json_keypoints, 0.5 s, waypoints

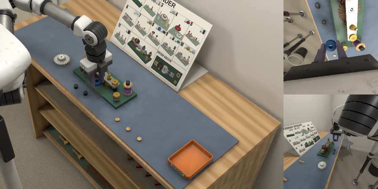R 560 -68 115, 0 0 -100, 100 -6 0, 31. Base. Camera -184 -929 1235, 53 45 -72, 69 -72 5
{"arm": {"points": [559.9, -67.6, 234.9, 534.8, -65.9, 114.7, 586.1, -69.1, 115.0]}, "base": [0.0, 0.0, 0.000]}

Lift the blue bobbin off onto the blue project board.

{"arm": {"points": [546.8, -70.6, 174.9, 522.8, -69.2, 54.9, 570.4, -72.2, 54.9]}}
